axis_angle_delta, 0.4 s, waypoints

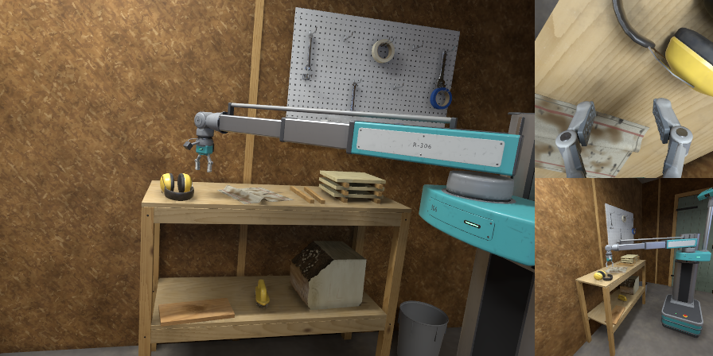R 686 -730 995, 0 -1 -100, 72 -69 0, 50. Camera 760 760 1242, -22 -96 -17, -97 21 8

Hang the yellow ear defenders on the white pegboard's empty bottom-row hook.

position: 5.0 5.5 -0.5; rotation: 0.00 0.00 1.00 6.1
